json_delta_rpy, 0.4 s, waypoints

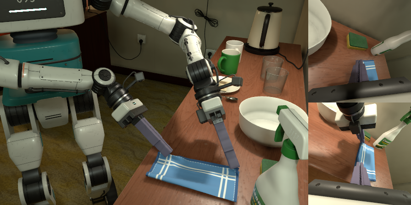R 531 275 827, 67 47 -58, 73 -55 40, 2. L 637 414 825, 74 2 -68, 59 -51 63, 2. Camera 1045 33 1315, -80 32 -51, 37 93 0

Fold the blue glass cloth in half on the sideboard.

{"right": {"position": {"x": -3.9, "y": 2.8, "z": -1.0}, "rotation": {"roll": 1.6, "pitch": 1.9, "yaw": 0.0}}, "left": {"position": {"x": -0.4, "y": 1.2, "z": -0.2}, "rotation": {"roll": 0.1, "pitch": 0.1, "yaw": 0.0}, "grip": 0.02}}
